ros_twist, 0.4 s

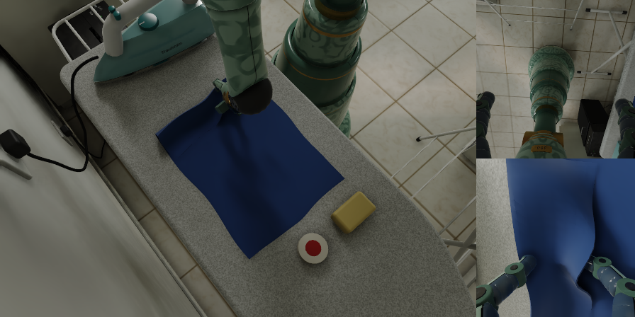R 89 -438 907, -50 9 -86, 87 9 -49, 28, tips 0 -19 96, 0 20 97. L 357 -26 1234, 0 0 -100, 0 -100 0, 83, tips 0 50 96, 0 -49 97. Camera 383 -651 1533, -27 23 -94, 63 77 1

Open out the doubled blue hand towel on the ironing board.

right_twist: {linear: {x: -0.004, y: -0.014, z: -0.001}, angular: {x: 0.01, y: 0.00, z: 0.00}}
right_gripper: {position: 0.029}
right_thumb: {thumb_x: 0.000, thumb_y: 0.000, thumb_z: 0.000}
right_index: {index_x: 0.000, index_y: 0.000, index_z: 0.000}
left_twist: {linear: {x: 0.000, y: 0.000, z: 0.000}, angular: {x: 0.00, y: 0.00, z: 0.00}}
left_gripper: {position: 0.083}
left_thumb: {thumb_x: 0.000, thumb_y: 0.000, thumb_z: 0.000}
left_index: {index_x: 0.000, index_y: 0.000, index_z: 0.000}
